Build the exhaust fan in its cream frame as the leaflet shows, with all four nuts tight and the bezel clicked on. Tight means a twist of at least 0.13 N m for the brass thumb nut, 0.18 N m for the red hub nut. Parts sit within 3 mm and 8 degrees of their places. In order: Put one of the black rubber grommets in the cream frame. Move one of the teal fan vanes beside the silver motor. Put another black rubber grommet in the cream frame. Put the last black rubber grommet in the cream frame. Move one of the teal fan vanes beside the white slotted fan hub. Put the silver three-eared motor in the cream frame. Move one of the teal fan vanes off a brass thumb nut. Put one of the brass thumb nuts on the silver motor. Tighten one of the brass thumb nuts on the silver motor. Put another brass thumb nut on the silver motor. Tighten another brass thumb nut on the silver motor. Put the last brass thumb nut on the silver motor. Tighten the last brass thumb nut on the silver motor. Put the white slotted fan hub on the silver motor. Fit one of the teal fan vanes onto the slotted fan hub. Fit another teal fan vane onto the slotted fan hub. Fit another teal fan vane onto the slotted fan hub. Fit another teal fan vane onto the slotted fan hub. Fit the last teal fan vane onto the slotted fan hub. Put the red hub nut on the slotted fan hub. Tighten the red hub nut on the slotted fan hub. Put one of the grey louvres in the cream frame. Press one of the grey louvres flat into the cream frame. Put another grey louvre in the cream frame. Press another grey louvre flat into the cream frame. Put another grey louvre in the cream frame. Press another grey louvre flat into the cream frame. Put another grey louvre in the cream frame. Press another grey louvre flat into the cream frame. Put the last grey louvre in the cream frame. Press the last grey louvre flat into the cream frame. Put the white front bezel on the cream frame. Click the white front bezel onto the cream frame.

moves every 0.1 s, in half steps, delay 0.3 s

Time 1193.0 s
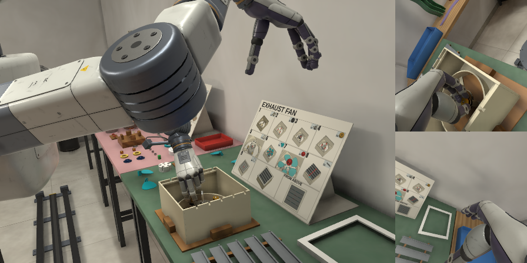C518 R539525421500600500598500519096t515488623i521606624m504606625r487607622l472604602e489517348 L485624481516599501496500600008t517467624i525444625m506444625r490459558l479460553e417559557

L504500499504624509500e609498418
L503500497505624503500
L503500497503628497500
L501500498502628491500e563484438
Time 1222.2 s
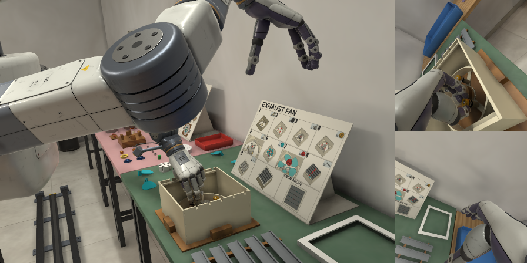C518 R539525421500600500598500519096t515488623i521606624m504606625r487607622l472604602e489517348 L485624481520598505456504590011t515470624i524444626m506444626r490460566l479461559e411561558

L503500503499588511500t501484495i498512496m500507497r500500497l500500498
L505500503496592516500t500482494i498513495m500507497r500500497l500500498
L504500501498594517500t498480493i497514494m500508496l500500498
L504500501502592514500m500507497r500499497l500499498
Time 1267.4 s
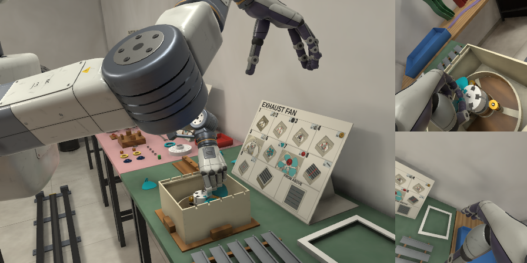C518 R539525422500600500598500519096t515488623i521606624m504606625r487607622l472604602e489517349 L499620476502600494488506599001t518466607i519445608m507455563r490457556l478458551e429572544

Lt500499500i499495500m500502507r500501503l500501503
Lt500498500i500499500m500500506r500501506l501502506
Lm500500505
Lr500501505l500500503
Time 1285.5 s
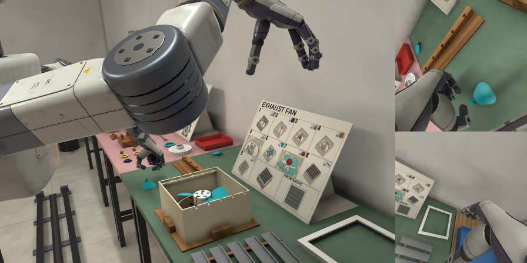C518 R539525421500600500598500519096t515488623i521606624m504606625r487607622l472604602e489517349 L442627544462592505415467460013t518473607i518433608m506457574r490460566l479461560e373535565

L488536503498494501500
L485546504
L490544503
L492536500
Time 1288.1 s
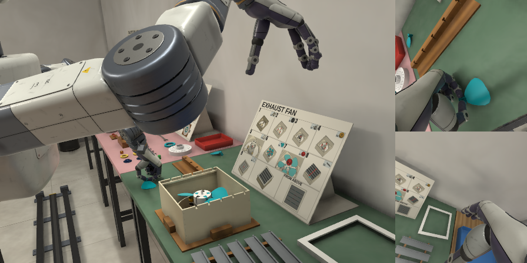C518 R539525422500600500598500519096t515488623i521606624m504606625r487607622l472604602e489517349 L439638545462592503416466458000t518465606i519445608m506457571r490460563l479460557e378536566

Lm500500497r500499497l500499498
L500492500
L501480498m500500497r500499498l500499498
L511466485499506496500
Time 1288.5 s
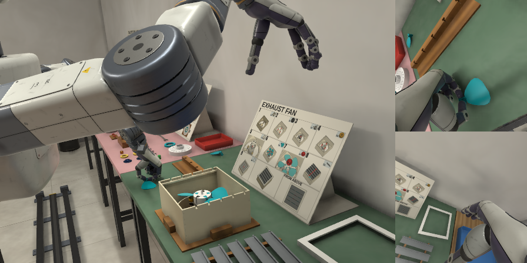C518 R539525422500600500598500519096t515488623i521606624m504606625r487607622l472604602e489517349 L439638545462592503416466458000t518465606i519445608m506457567r490460560l479460554e378536566

L523456467497514490500
L536448447494524483500m500499499r500499499l500499499
L546442432491530480500
L552436422488534478500
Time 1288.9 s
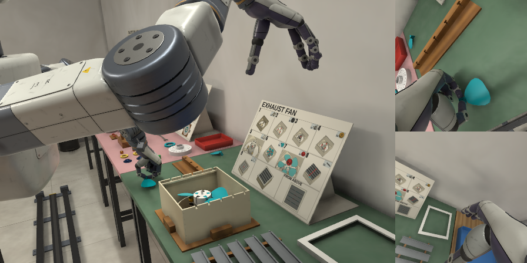C518 R539525422500600500598500519096t515488623i521606624m504606625r487607622l472604602e489517349 L440635544462593503415467459000t518465606i519445608m506457564r490459557l478459552e376536566

L554436422488534478500r499499499
L556438419486534477500
L557442417484536477500
L559450417480538478500
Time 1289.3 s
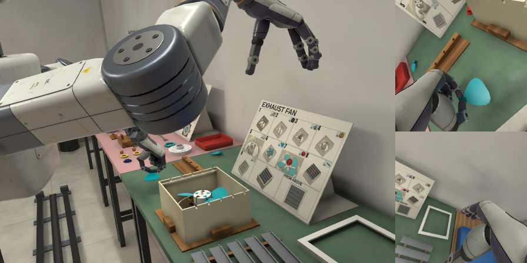C518 R539525421500600500598500519096t515488623i521606624m504606625r487607622l472604602e489517349 L449624532475597504405476477000t518465606i519445608m506456563r490458556l478458551e375535566

L560458414478538479500
L562466414477538481500
L564474413477540481500
L568484410475540482500
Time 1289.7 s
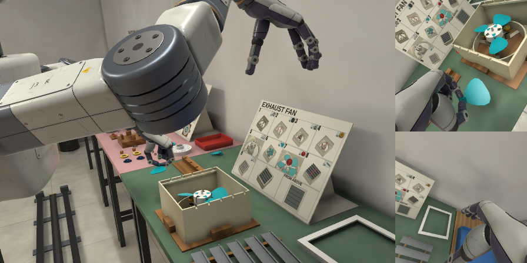C518 R539525421500600500598500519096t515488623i521606624m504606625r487607622l472604602e489517349 L461613515490599499401490503000t518465606i519445608m506456563r489457556l478458551e379535566

L568492410473540484500e593498492
L566500411472540487500e604492486
L565506415470540489500e610490478
L559514425475534492500e595508475
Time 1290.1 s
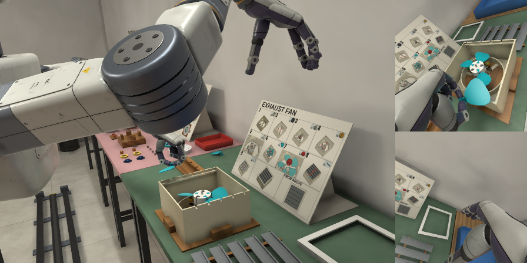C518 R539525422500600500598500519096t515488623i521606624m504606625r487607622l472604602e489517349 L474607497500599484405505530000t518465606i519445608m506456563r489457556l478458551e393535566

L552520439480528493500e574536475
L541526450482522494500e550562477
L525536469487514497500e525568483
L511542487493506498500
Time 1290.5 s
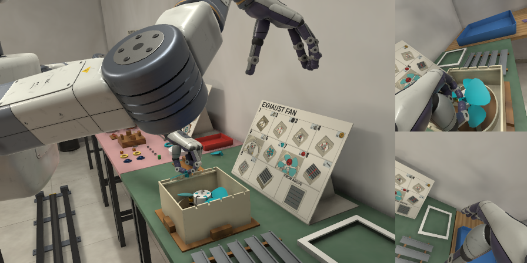C518 R539525421500600500598500519096t515488623i521606624m504606625r487607622l472604602e489517349 L486607480500594466417519552000t518465606i519445608m506456563r489457556l478458551e413534563

L501532498
hold
hold
hold
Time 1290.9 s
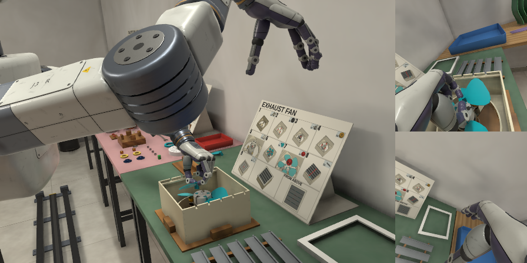C518 R539525422500600500598500519096t515488623i521606624m504606625r487607622l472604602e489517349 L492614473498591458423525559000t518465606i519445608m506456563r489457556l478458551e419545559

L498502499494496500500
L498504499487494497500
L498510499489494499500
L500514500494496500500
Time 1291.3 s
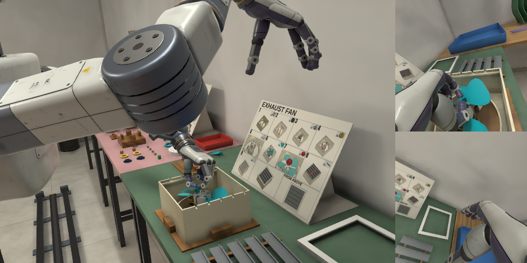C518 R539525421500600500598500519096t515488623i521606624m504606625r487607622l472604602e489517349 L492615472499591458423526558000t518465606i519445608m506456563r489457556l478458551e419547559

L500512500
L500510500
L500506500
L500506500
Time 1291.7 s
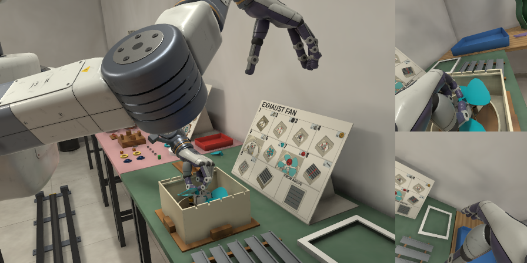C518 R539525422500600500598500519096t515488623i521606624m504606625r487607622l472604602e489517349 L491617472501588452421530554000t518465606i519445608m506456563r489457556l478458551e417551559

L499504502
L499504504
L502504506
L501504504502500499500
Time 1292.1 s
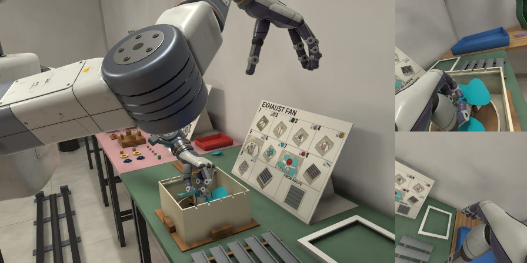C518 R539525422500600500598500519096t515488623i521606624m504606625r487607622l472604602e489517349 L491619472501588452422530554000t518465606i519445608m506456563r489457556l478458551e416553559

L500504500514502498500
L498502494526504497500e544442495
L498502492532506498500
L497504490535506499500
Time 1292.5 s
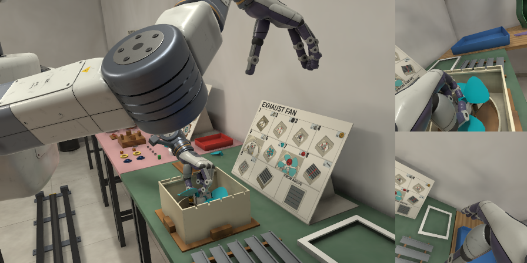C518 R539525422500600500598500519096t515488623i521606624m504606625r487607622l472604602e489517349 L492619473501588453421530554000t518465606i519445608m506456563r489457556l478458551e416553559

L498506492535506499500
L498508494535502499500
L498510494533502500500
L498510494525500502500
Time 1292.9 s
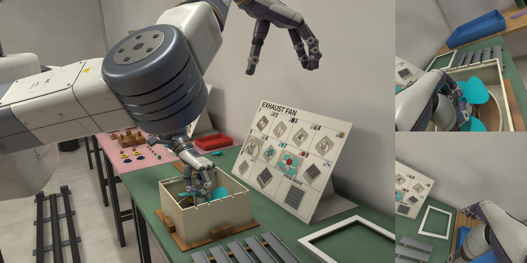C518 R539525421500600500598500519096t515488623i521606624m504606625r487607622l472604602e489517349 L492619472501596473424519562000t517465606i519445608m506456563r489457556l478458551e424543557

L499508496513500501500
hold
hold
hold
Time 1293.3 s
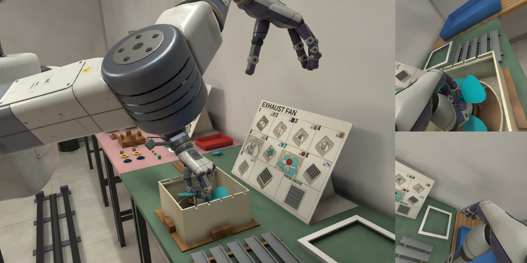C518 R539525422500600500598500519096t515488623i521606624m504606625r487607622l472604602e489517349 L492620472501600492425507565000t517465606i519445607m506456563r489457556l478458551e428543555

hold
L498496499
L498486499498500499500t502496498i501505498m500499500
L498482501492496492500
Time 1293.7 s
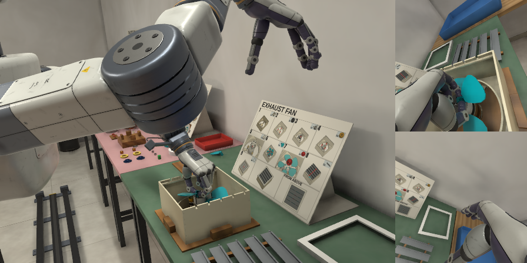C518 R539525422500600500598500519096t515488623i521606624m504606625r487607622l472604602e489517349 L492620472502600492425507565000t517465606i519445607m506456563r489457556l478458551e428544555

L498486501486494485500
L499492502480492480500
L499496502480492480500
L499498502480492480500
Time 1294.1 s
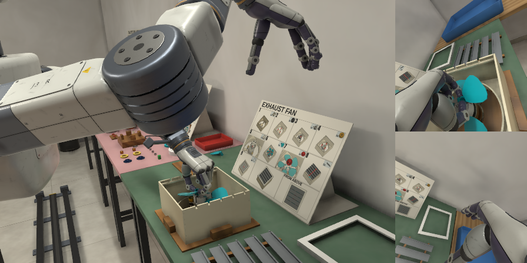C518 R539525421500600500598500519096t515488623i521606624m504606625r487607622l472604602e489517349 L492618472505599489424511564000t518466606i519446608m506455563r489457556l478458551e427544556

L499498502483492482500
hold
hold
hold
